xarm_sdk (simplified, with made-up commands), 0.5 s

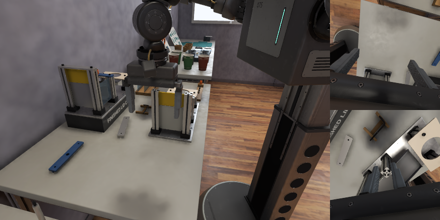R 482 -224 1009, 0 0 -100, -76 -65 0, 26. L 510 214 1067, 0 0 -100, 95 -32 0, 110. Base. Camera 519 652 1301, -8 -88 -47, -100 8 1
right.set_servo_cartesian([481.9, -224.4, 1009.0, 179.9, 0.2, -49.8])
right.set_gripper_position(200)
left.set_servo_cartesian([509.9, 213.7, 1067.0, -179.9, 0.0, 71.1])
left.set_gripper_position(850)
base.move(0.0, 0.0, 0.0)

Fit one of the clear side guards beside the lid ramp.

right.set_servo_cartesian([512.9, -340.3, 984.0, 179.9, 0.0, -69.6])
left.set_servo_cartesian([509.8, 214.2, 1067.0, -179.9, 0.0, 71.1])
